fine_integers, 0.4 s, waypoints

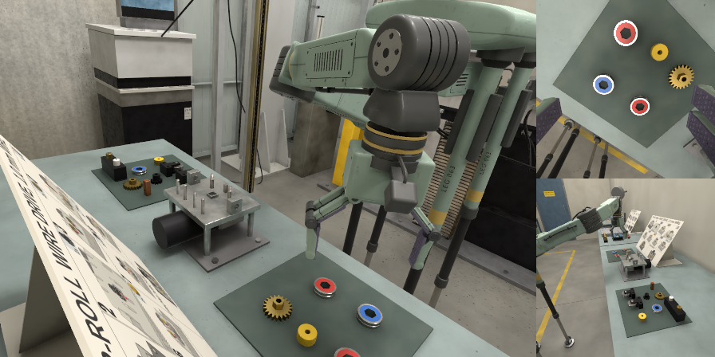R 717 259 130, 0 0 -100, 68 -73 0, 120. Base. Camera 1043 430 390, -60 -68 -43, -77 63 9
71679,25912,12951,-29195,-11562,-30,11993,0,0,0

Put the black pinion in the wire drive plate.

71662,25904,12960,-29183,-11561,-17,11997,7856,-2660,-1
